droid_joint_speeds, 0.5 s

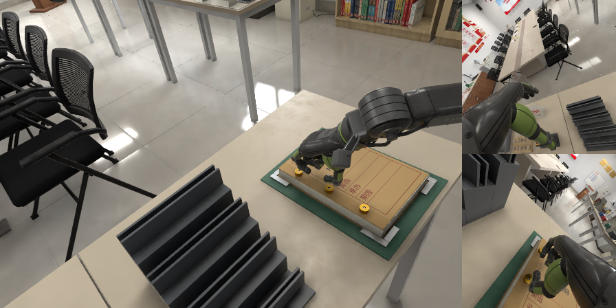R joints 10 58 -25 119 -152 70 -130, 436 -320 51, 0 -1 -100, 99 -15 0, 17, tips 17 24 106, 17 70 108, 6 43 74, -10 41 65, -21 39 57. L joints 111 7 -53 70 61 -115 51, 515 29 540, 0 0 -100, -100 0 0, 96, tips 15 12 123, 21 -106 124, 4 -106 125, -13 -107 122, -28 -104 102. Torso joints 430. Camera 270 132 567, 49 -57 -66, -83 -53 -16

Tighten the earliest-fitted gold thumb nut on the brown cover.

[0.30, 0.00, -0.16, -0.45, 0.49, -0.41, -0.79, 0.82, 0.000, 0.000, 0.000, 0.000, 0.000, 0.000, 0.000, 0.000, 0.000, 0.000, 0.000, 0.000, -0.001, 0.000, 0.005, 0.00, 0.00, 0.00, 0.01, 0.00, 0.00, 0.00, 0.00, 0.000, 0.000, 0.000, 0.000, 0.000, 0.000, 0.000, 0.000, 0.000, 0.000, 0.000, 0.000, 0.000, 0.000, 0.000, 0.000]
